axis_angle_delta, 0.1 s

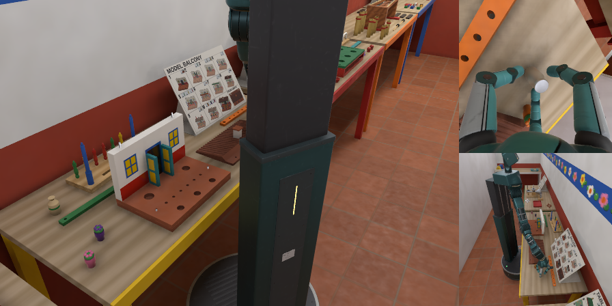R 518 -373 36, 5 -34 -94, -79 -59 17, 46, tips 0 -32 153, 27 15 152, -27 16 153. Base. Camera -789 553 774, 74 -42 -53, -49 -87 0

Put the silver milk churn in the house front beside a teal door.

position: 0.0 0.0 -0.1; rotation: -0.13 -0.97 0.22 0.1; thumb: 0.0 0.0 0.0; index: 0.0 0.0 0.0; middle: 0.0 0.0 0.0
base: 0.0 0.0 0.0
